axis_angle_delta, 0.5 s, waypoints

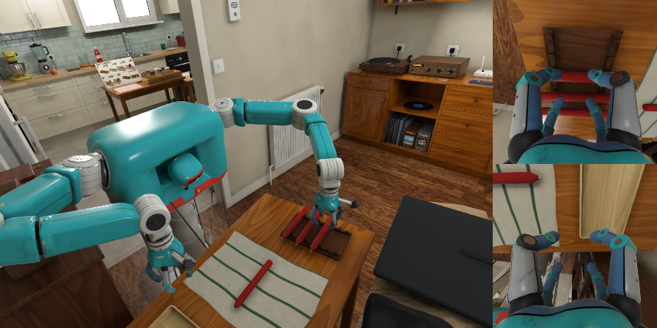R 354 -238 169, 0 0 -100, -66 -75 0, 63, tips 0 -38 123, 38 0 123, 0 38 123, -38 0 123. L 524 259 79, 0 0 -100, 80 -60 0, 55, tips 0 35 123, 34 0 123, 0 -34 123, -34 0 123. Base. Camera 837 -406 758, -61 60 -51, 74 67 -10

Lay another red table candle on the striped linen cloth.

right position: 0.0 0.0 0.0; rotation: -0.42 -0.11 -0.90 0.1; gripper: 6.3; thumb: 0.0 0.0 0.0; index: 0.0 0.0 0.1; middle: 0.0 0.0 0.1; ring: 0.0 0.0 0.1
left position: -0.6 -0.4 -4.9; rotation: 0.01 -0.15 -0.99 3.0; gripper: 5.5; thumb: 0.0 0.0 0.0; index: 0.0 0.0 0.0; middle: 0.0 0.0 0.0; ring: 0.0 0.0 0.0
base: 0.0 0.0 0.0
